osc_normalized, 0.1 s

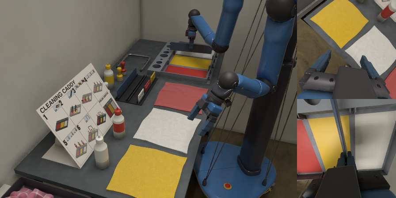R 184 -559 913, 1 0 -100, -36 -93 -1, 10. L 417 360 979, 50 7 -86, 14 -99 0, 94. Base. Camera 736 1217 1708, -12 -82 -56, -99 14 0

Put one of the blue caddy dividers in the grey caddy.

[-0.045, -0.034, -0.014, 0.006, 0.002, -0.048, 1.00, 0.000, 0.000, 0.000, 0.000, 0.000, 0.000, -1.00, 0.000, 0.000, 0.000]
